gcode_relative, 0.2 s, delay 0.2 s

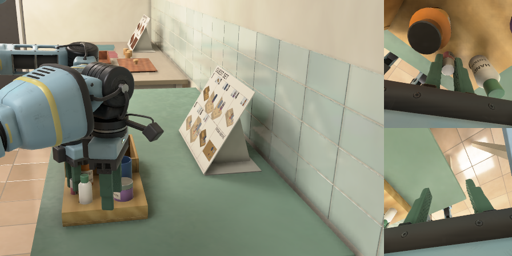R 522 -300 1006, 1 0 -100, -13 -99 0, 59. L 391 30 866, 0 1 -100, 60 -80 -1, 19. Base. Camera 598 -1041 1391, 9 94 -33, 100 -9 2

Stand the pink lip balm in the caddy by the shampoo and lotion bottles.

T2 G91 G1 X-0.1 Y-0.1 Z0.4 A0.0 B0.0 C0.0 S11.0
